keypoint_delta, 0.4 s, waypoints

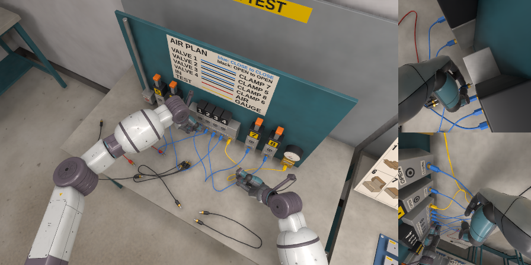R 124 1014 349, -75 3 66, 3 100 -1, 8, tips 24 38 133, 26 79 136, 9 54 93. L -37 1079 582, 67 73 -13, 67 -67 -32, 0, tips 24 -44 133, 27 -70 136, 9 -56 78. Base. Camera 1949, -3 88 47, 100 3 0

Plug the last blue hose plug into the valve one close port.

R501500501498496499498505498t500499500i500500500m500500499 L501499501500499502500499502t502491496i502511495m500500500 B500500500
